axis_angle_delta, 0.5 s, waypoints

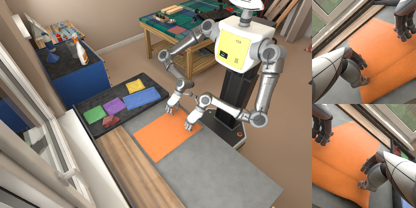R 545 -84 33, -8 0 -100, 100 1 -8, 31, tips 15 27 134, 25 74 136, 7 74 136, -11 75 131. L 540 91 33, -8 0 -100, -100 -2 8, 32, tips 15 -27 134, 25 -75 135, 7 -75 135, -11 -75 132. Base. Camera 1135 614 1061, -37 -59 -72, -81 59 -7

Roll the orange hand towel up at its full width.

right position: -4.1 0.0 1.2; rotation: 0.04 -1.00 0.00 12.3; gripper: 2.8; thumb: 0.1 0.1 0.0; index: 0.0 -0.1 -0.1; middle: 0.0 -0.2 -0.1; ring: 0.0 -0.2 0.0
left position: -4.3 -0.2 1.3; rotation: 0.02 -1.00 -0.02 12.4; gripper: 2.7; thumb: 0.1 -0.2 0.0; index: 0.0 0.2 0.0; middle: 0.0 0.2 0.0; ring: 0.0 0.2 0.0
base: 0.0 0.0 0.0
